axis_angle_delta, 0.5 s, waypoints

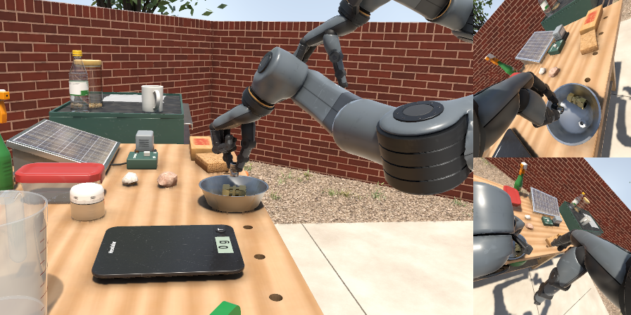R 599 80 270, 0 0 -100, 100 0 0, 96, tips 17 -13 122, 29 106 124, 6 107 125, -18 107 121. L 703 219 97, 0 0 -100, -100 -8 0, 3, tips 15 -32 123, 25 -59 125, 6 -44 67, -13 -40 59. Camera 171 922 331, 58 -78 -25, -80 -61 4

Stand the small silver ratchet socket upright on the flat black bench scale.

right position: 0.0 0.0 0.0
left position: -0.2 1.0 0.2; rotation: -0.08 1.00 -0.01 0.2; gripper: 0.0; thumb: 0.4 -1.0 -0.3; index: -0.1 1.0 -0.3; middle: 0.0 -0.1 -0.4; ring: 0.0 -0.1 -0.2
